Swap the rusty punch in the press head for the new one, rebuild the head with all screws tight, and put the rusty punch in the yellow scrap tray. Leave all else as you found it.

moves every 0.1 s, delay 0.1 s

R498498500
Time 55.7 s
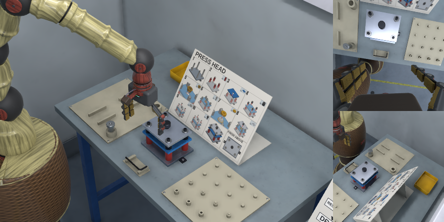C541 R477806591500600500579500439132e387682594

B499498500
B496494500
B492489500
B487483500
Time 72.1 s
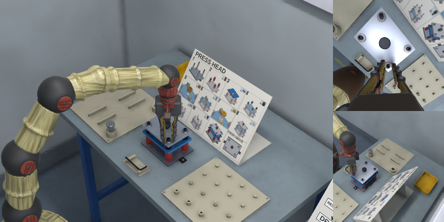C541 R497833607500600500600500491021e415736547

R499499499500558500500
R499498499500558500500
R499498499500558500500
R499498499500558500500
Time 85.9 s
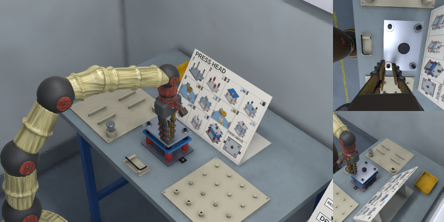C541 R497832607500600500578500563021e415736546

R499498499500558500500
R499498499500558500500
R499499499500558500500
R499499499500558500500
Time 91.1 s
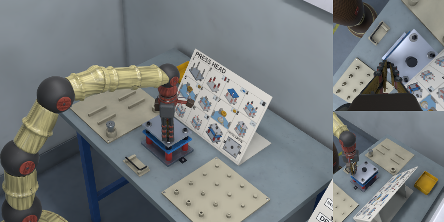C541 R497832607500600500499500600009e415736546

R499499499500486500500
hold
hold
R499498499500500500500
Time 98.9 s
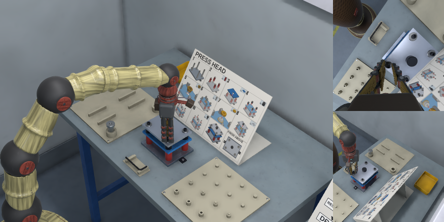C541 R497832607500600500524500597021e415736546

R499499499500558500500
R499499499500558500500
R499499499500558500500
R499498499500558500500
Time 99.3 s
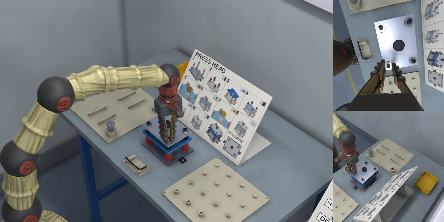C541 R497832607500600500590500544021e415736546

R499498499500558500500
R499498499500558500500
R499498499499558500500
R499498499499558500500
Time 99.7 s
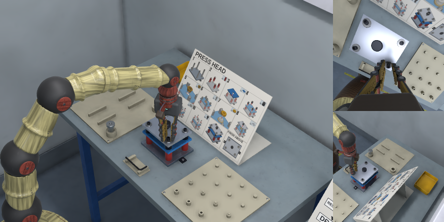C541 R497832607500600500591500459021e415736546

R499499499500558499500
R499499499500558499500
R499498499500558500500
R499498500500559500500
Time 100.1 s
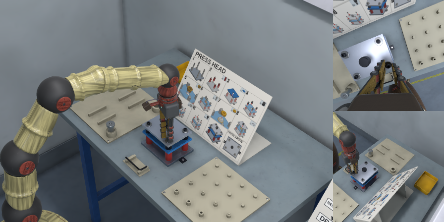C541 R497832607500600500528500404021e415736546

R499499499500559500500
R498499499500558499500
R498498499500558499500
R499498500500558500500
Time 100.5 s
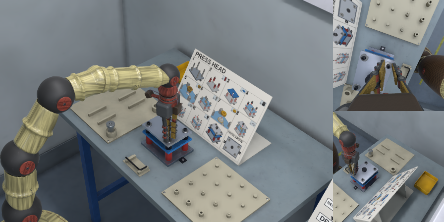C541 R497832607500600500444500417021e415736546

R499498500501558500500
R499499500500558499500
R499498499500558499487
R499498500500558500500
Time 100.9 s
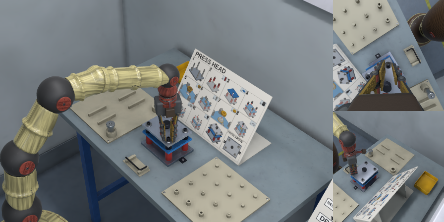C541 R497832607500600500400500490021e415736546

R499498500500554500500
R500499500500534500500
hold
hold
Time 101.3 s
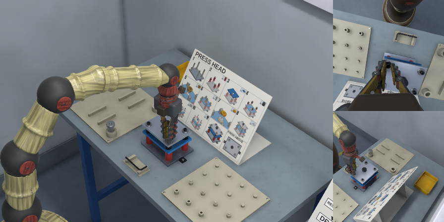C541 R497832607500600500419500559011e415736547

R499498499500500499496
R499498499500500499496
R499498499500500500500
R499498499500500500504
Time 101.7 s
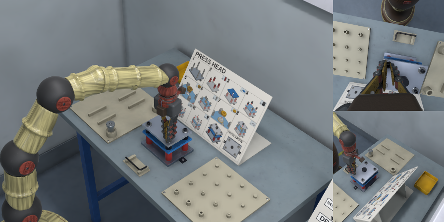C541 R497832607501600500420500560010e415736546

hold
hold
R499498499500476500500
R499498499500451501504
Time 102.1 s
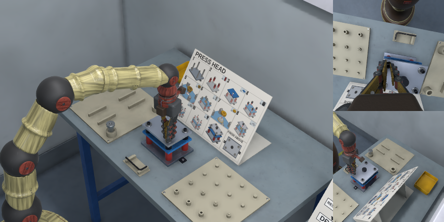C541 R497832607500600500417500556009e415736546

R499498499500442500500
R499498499500442500500
R499498499500442500500
R499498499500442500500
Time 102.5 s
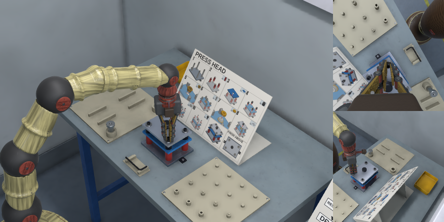C541 R497832607500600500403500474009e415736546

R500498499500442500500
R500498499500442501500
R500498499500442501500
R500498499500442500500
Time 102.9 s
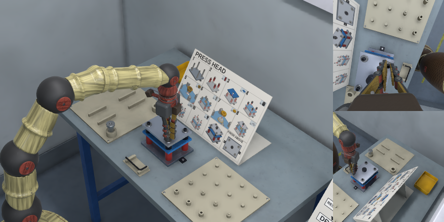C541 R497832607500600500458500409009e415736546

R499498499500442500500
R499498499500442500500
R499498500500442500500
R499498500500442500500
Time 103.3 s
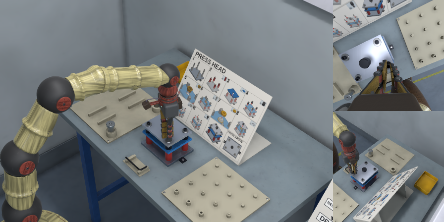C541 R497832607500600500542500409009e415736546

R499498500500442500500
R499498500500442500500
R499498499500442500500
R499498499500442500500
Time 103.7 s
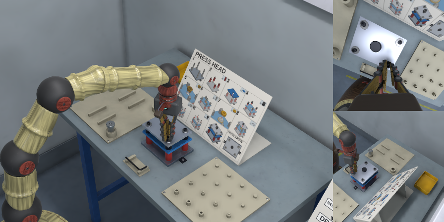C541 R497832607500600500596500474009e415736546

R499498500500442500500
R499498500500441500500
R499498500500441500500
R499498499500442500500
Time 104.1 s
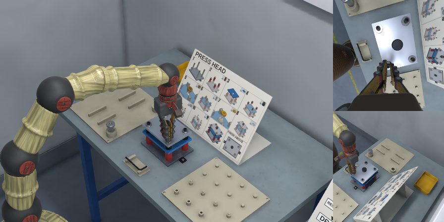C541 R497831607500600500582500558009e415736546

R499498499500442500500
R499498499500442500500
R499498499500442500500
R499498499500446500500
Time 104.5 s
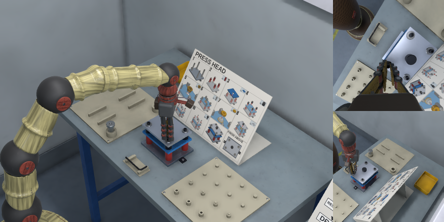C541 R497831607500600500508500600009e415736546

R499498499500466500500
R499499499500488500500
hold
hold
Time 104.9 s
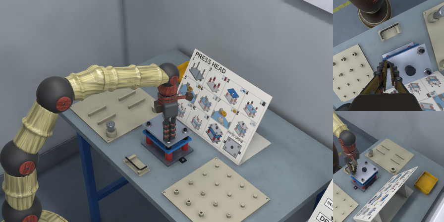C541 R497831607500600500468500595009e415736546

hold
R499500499500500500516
hold
hold
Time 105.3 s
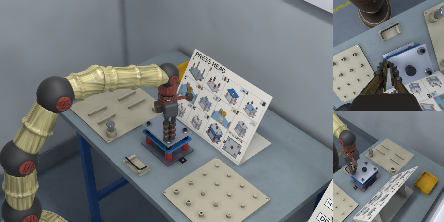C541 R497832607500600500468500595009e415736546

hold
hold
hold
hold
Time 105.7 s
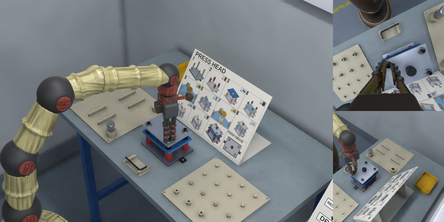C541 R497832607500600500468500595019e415736546

hold
hold
hold
R499493500500522500500
R499488500500544500500
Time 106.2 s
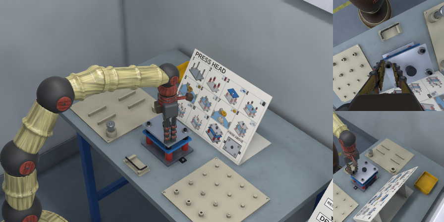C541 R497832607500600500472500596025e415736546

R498486501500552500500
R497487502500552500500
R495489505500552500500
R493491507500552499500
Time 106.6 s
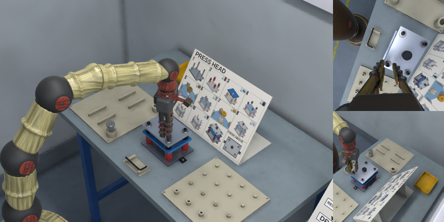C541 R496827608500600500546500589025e414735546

R492493508500552499500
R492494508500553500500
R492496509500553500500
R492497509500552500500
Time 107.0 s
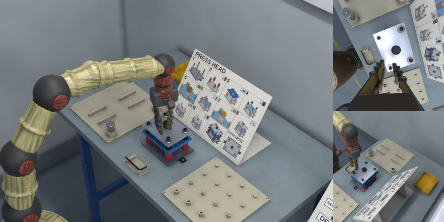C541 R493824612500600500596500529025e412735547

R491497508500552500500
R491497508500552500500
R491497509500552500500
R492498509501553500500
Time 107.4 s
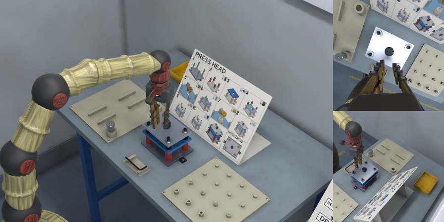C541 R489824616501600500588499453025e411735548

R492498508501553500500
R491499508500552500500
R491499509500552500500
R491499509500552500500
